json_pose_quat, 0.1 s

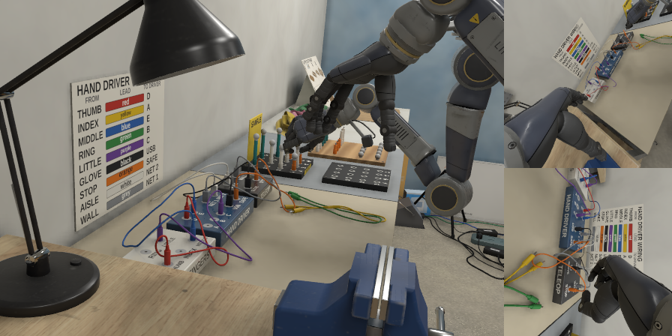R 418 -445 149, 26 -62 -74, 92 38 1, 9, tips 18 30 106, 18 64 108, 6 44 74, -10 40 66, -22 39 59. L 480 168 338, 5 2 -100, -59 81 -2, 96, tips 15 12 123, 21 -106 124, 4 -106 125, -13 -107 122, -28 -104 102. Base. Camera 745 901 500, -15 -95 -28, -99 14 6
{"right": {"position": [0.418, -0.445, 0.149], "rotation": [0.304, 0.520, 0.774, -0.198], "gripper": 0.009, "thumb": [0.018, 0.030, 0.106], "index": [0.018, 0.064, 0.108], "middle": [0.006, 0.044, 0.074], "ring": [-0.010, 0.040, 0.066], "little": [-0.022, 0.039, 0.059]}, "left": {"position": [0.480, 0.168, 0.338], "rotation": [0.026, -0.310, 0.950, -0.001], "gripper": 0.096, "thumb": [0.015, 0.012, 0.123], "index": [0.021, -0.106, 0.124], "middle": [0.004, -0.106, 0.125], "ring": [-0.013, -0.107, 0.122], "little": [-0.028, -0.104, 0.102]}, "base": [0.000, 0.000, 0.000]}

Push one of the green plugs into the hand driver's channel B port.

{"right": {"position": [0.394, -0.471, 0.103], "rotation": [0.367, 0.469, 0.772, -0.221], "thumb": [0.018, 0.029, 0.107], "index": [0.018, 0.065, 0.108], "ring": [-0.010, 0.041, 0.065], "little": [-0.021, 0.039, 0.059]}}
